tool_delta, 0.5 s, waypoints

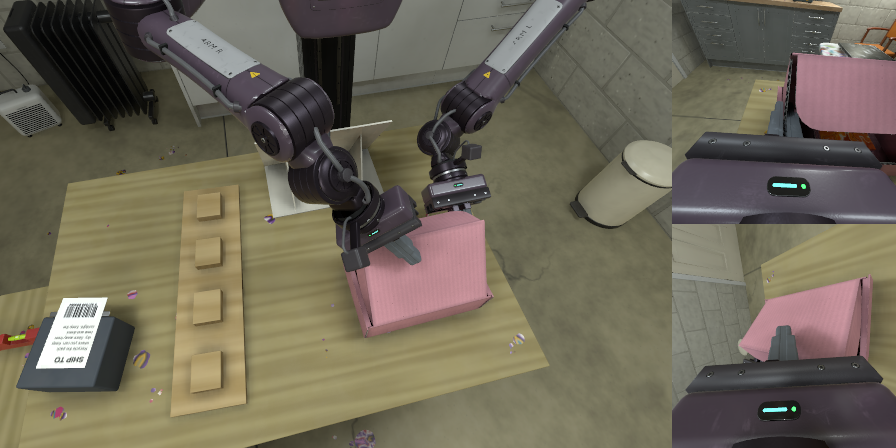R 123 492 231, 65 75 -15, -76 63 -17, 0. L 251 569 291, 22 31 -92, -97 1 -23, 2. Base. Camera 668, 1 86 50, 100 -1 0

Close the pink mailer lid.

R503513522502497501501 L500500500499500499514 B500500500
